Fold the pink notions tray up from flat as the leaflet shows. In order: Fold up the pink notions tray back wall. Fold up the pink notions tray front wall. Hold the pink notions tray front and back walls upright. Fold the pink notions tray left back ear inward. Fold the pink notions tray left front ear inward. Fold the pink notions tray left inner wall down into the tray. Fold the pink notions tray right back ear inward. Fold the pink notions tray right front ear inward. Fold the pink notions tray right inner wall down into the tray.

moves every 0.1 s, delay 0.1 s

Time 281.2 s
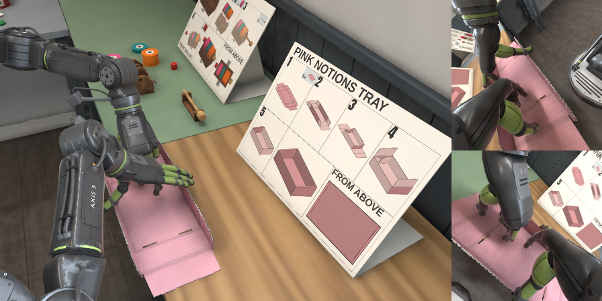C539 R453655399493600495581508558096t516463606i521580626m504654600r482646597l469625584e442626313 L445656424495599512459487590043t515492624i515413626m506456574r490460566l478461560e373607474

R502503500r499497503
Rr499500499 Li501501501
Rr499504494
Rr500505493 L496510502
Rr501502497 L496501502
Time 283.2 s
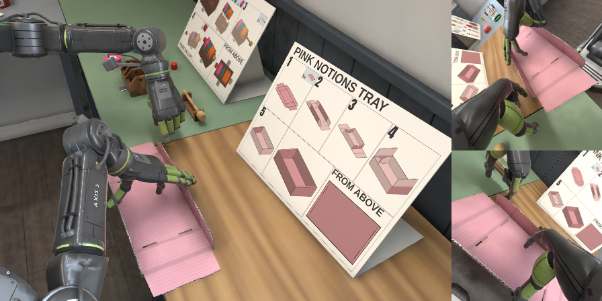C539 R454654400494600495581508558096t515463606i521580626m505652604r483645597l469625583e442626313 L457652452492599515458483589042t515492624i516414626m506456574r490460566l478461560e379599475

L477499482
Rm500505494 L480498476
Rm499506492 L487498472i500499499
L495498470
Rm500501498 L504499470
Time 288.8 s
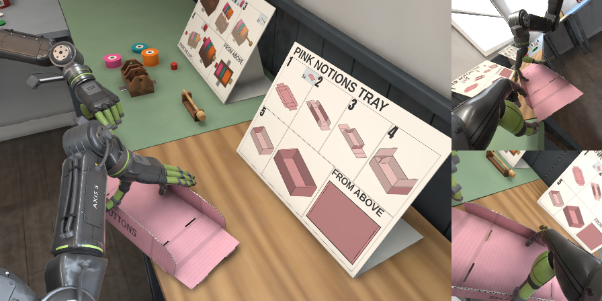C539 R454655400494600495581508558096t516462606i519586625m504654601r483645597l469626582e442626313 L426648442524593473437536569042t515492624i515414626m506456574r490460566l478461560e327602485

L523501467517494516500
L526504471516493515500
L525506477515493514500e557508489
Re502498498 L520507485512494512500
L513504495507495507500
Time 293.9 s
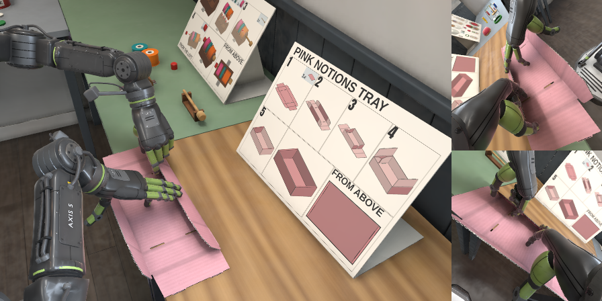C539 R446658393498600499584502553096t515463606i519587624m504656599r482648594l469625584e439629306 L452656431493599513452485586041t515492624i515416626m506456575r490460566l478461560e377605473

R498509498m500493507r500498502 Li501493500m500501500
Rm500491509r501494507
Rm501490510r501491510
Rm501489511r501490511
Rm501490511 L498507500i501492499
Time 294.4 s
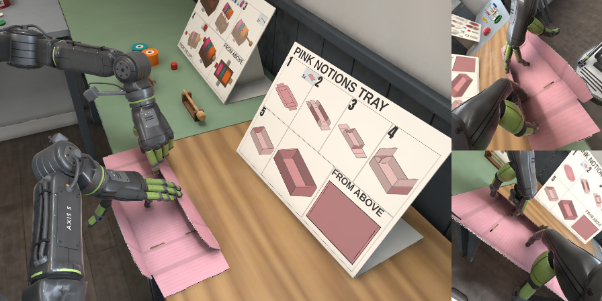C539 R447658393500600500585500553096t515463606i519585624m504653601r482646596l469625584e438629305 L452656431493599513452485586041t515492624i515416626m506457575r490460566l478461560e377605473

Rm501492509r501493509 L498499499
R496509497498500503500m501493508 L498490499501499502500
R496510496500500499500m501495506 L498476500
R495512496503500495500m501498503r501497503 L497466505501501500500
R494514496505500491500m501500500r500505493 L497465515500502500500i498501500e499481510
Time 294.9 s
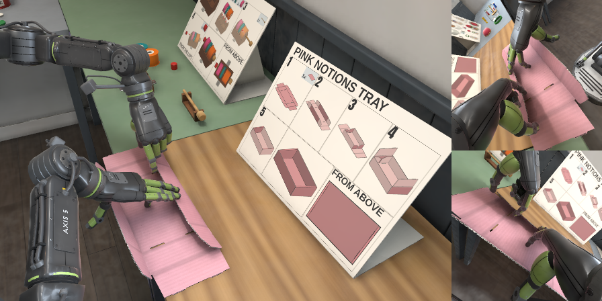C539 R447659393505600503584495553096t515463606i519585624m505651606r483643601l469625584e438630304 L451650432491599514452483586045t515492624i517408625m506457575r490460566l478461560e377604474

R494514496507500488500m500503496 L500470524500502500500i498503501
R496514496507500488500m499506492r499506493 L509480532i499505501
R497513497506500489500m498506492r499505493 L518489535i500505501
R499511498503500494500m498506492r499503495 L515495523
R500508499m499506492r500501499 L506498509i500502500
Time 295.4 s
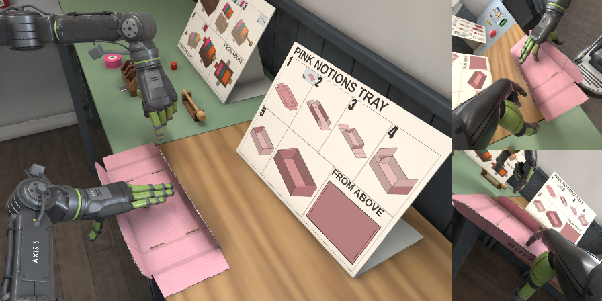C539 R446662392528594518580467551096t515463606i518589624m504653603r482647596l469625584e431634296 L455639447492599514454483587042t515492624i515413626m506457575r490460566l478461560e378596477

Rm500504495r500501498
R500506499m501501498r500501498
Rm501498502r500500499
Rm501497504r500502497
Rm500497503 L500500500
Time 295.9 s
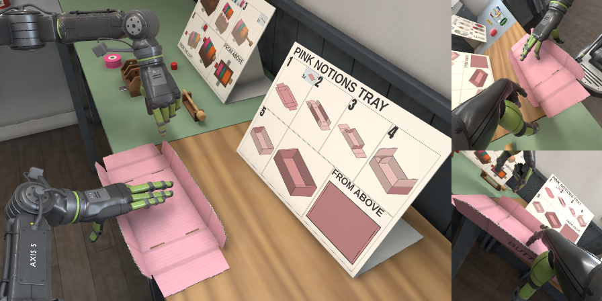C539 R446662392528594519579466551096t515463606i518589624m504656599r483644599l469625584e430634295 L456639448492599515454483587042t515492624i515414626m506457575r490460566l478461560e379595477

Rm500498502 L501500501
hold
hold
hold
L510505509
L519512517
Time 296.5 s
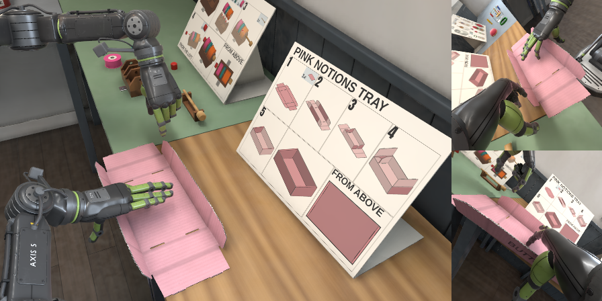C539 R446662392528594519579466551096t515463606i518589624m504653602r483645598l469625584e430634295 L456639448492599515454483587042t515492624i515414626m506457575r490460566l478461560e379595477

L517519515
L508524508
L499522502
L493517499
L483508493
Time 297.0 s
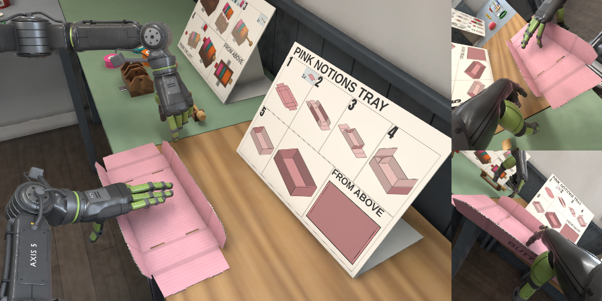C539 R446662392528594519579466551096t515463606i518589624m504653602r483645598l469625584e430634295 L462649454492599515454483587042t515492624i515414626m506457575r490460566l478461560e383598473

L474501486e477503514
R500506499498501501500 L475496479
L481495474
R500506499498500502500 L490495471
L499496469
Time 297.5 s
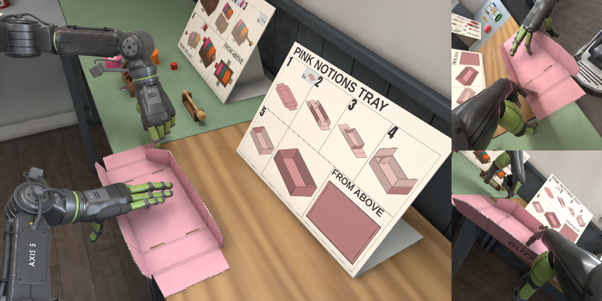C539 R446663393529594518579465550096t515463606i518589624m504653602r483645598l469625584e430634295 L451650445492599515454483587042t515492624i515414626m506457575r490460566l478461560e374600477

L509498470
L516499475
L521501483
L523502489
L522504495i500499499
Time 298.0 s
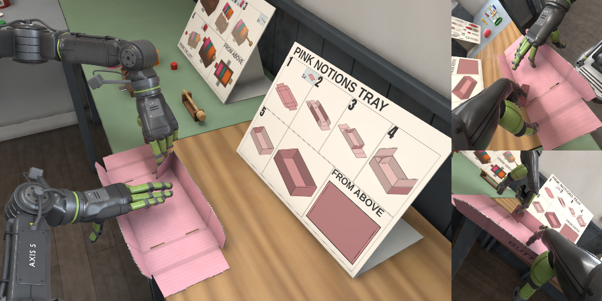C539 R446663392529594519579466550096t515463606i518589624m504653602r483645598l469625584e430634295 L456650432492599515454483587041t515492624i515415626m506457575r490460566l478461560e382602472

L516504499
L495499498
L472493495
L455489502e465498527
L447485510i500500501e458493530
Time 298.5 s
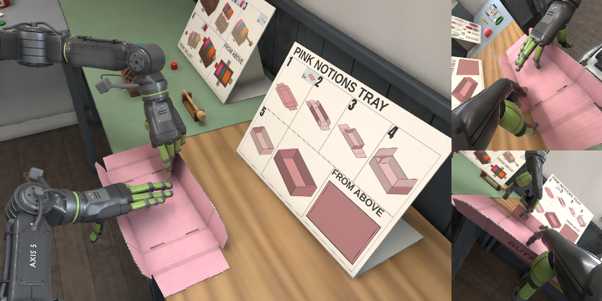C539 R446663392529594519579466550096t515463606i518589624m504653602r483645598l469625584e430634295 L458650429492599515454483587042t515492624i515414625m506457575r490460566l478461560e383602471

L444476516
L443470515
L438484500
L436503484
L453518483
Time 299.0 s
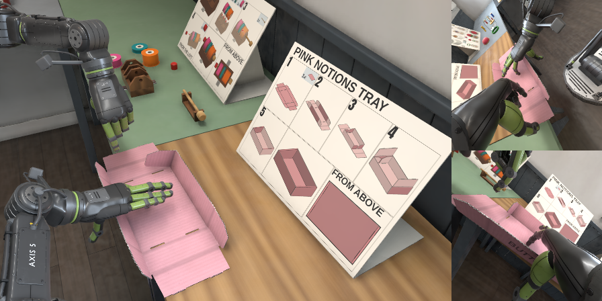C539 R446663393529594518579466550096t515463606i518589624m504653602r483645598l469625584e430634295 L427640433493599515454483587042t515492624i515414626m506457575r490460566l478461560e358597485

L475526489
L494526496501500502500
L506521502503500503500
L519510509
L529498514
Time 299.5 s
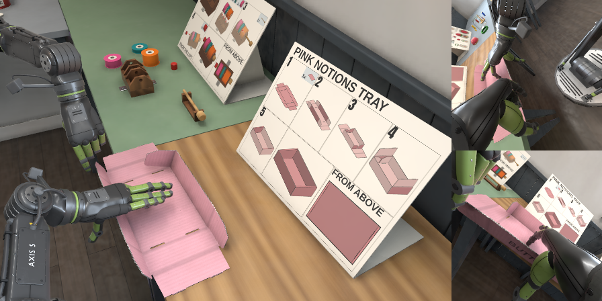C539 R446663392529594518579466550096t515463606i518590624m504653602r483645598l469625584e430634295 L415651429491598517454480587042t515492624i515414626m506457575r490460566l478461560e349601485

L532491509
L532490501
L529491490e529499492
L525494482i500500499
L519497476
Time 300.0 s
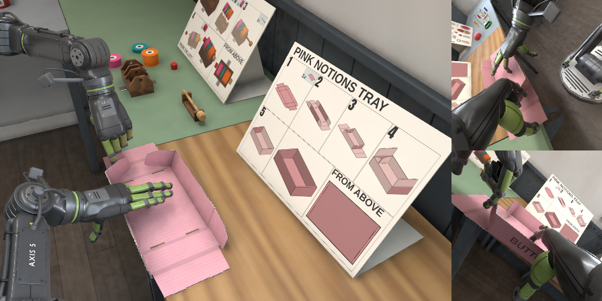C539 R446663392529594518579466550096t515463606i518590624m504653602r483645598l469625584e430634295 L430648431490598517454480587041t515492624i515414626m506457575r490460566l478461560e362601482

L512500474
L504504473
L497507474
L492508479
L492506488i499499500
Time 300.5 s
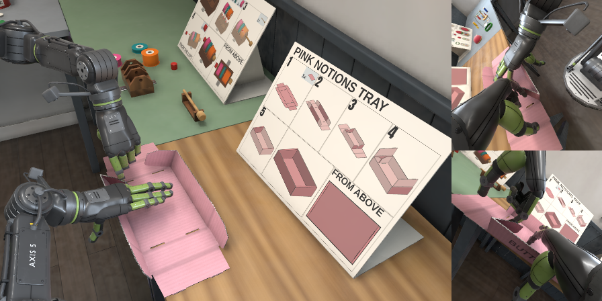C539 R446663392529594519579466550096t515463606i518590624m504653602r483645598l469625584e430634295 L436650418490598518454480587041t515492624i515415625m506457575r490460566l478461560e373604476

L504499503498500499500
L518493520497500498500
L525493536i500500501
L523496546
L510499548499500500500i501500500
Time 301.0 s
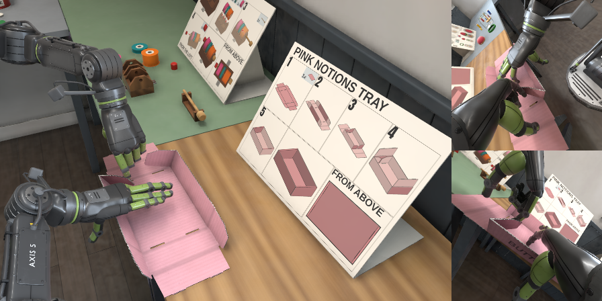C539 R446663392529594519579466550096t515463606i518590624m504653602r483645598l469625584e430634295 L440649423492598515454483587042t515492624i514414625m506457575r490460566l478461560e372604477

L497502543
L492511531
L495518519
L499520508
L500516502501500500500
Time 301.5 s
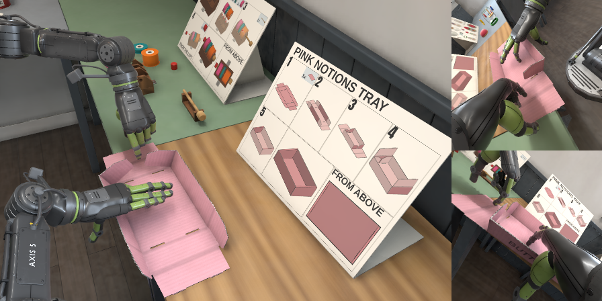C539 R446663393529594518579466550096t515463606i518590624m504653602r483645598l469625584e430634295 L441653442492599514454484587042t515492624i515414625m506457575r490460566l478461560e365603480

L500510500
L499509500
L499509501i499498501
hold
hold
